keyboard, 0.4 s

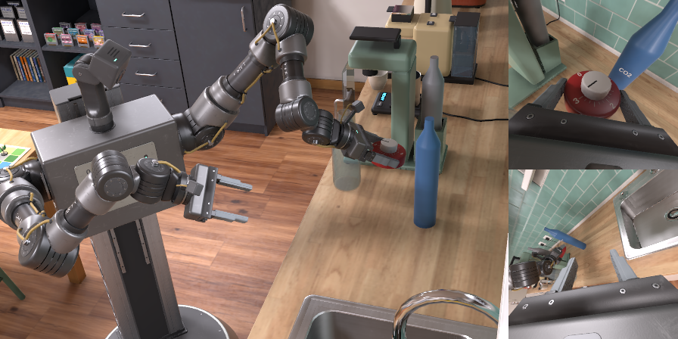R -118 914 1173, 88 46 12, -18 55 -81, 60. L 237 1036 1494, 84 52 11, 14 -1 -99, 93. Camera 1228, -6 58 82, 99 10 0

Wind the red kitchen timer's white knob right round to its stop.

L> d36 f74 w64 k3 q29 j6 x10
